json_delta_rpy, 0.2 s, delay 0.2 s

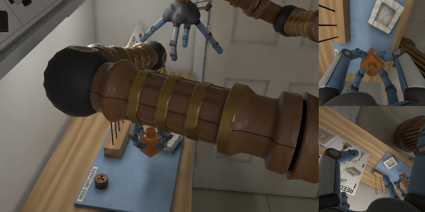R 581 -523 294, 0 0 -100, 0 100 0, 110, tips 0 -65 179, 146 0 157, 0 65 179, -146 0 157. L 564 -179 129, 0 0 -100, -45 -90 0, 46, tips 0 33 178, 32 0 178, 0 -33 178, -33 0 178. Camera 269 619 787, 27 -80 -53, -94 -33 2

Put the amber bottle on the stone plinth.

{"right": {"grip": 0.46, "thumb": {"thumb_x": 0.0, "thumb_y": 4.2, "thumb_z": 0.0}, "middle": {"middle_x": 0.0, "middle_y": -6.5, "middle_z": 0.1}}, "left": {"position": {"x": -0.7, "y": -21.0, "z": -0.9}, "rotation": {"roll": 0.1, "pitch": 0.0, "yaw": -7.2}, "grip": 0.16}}
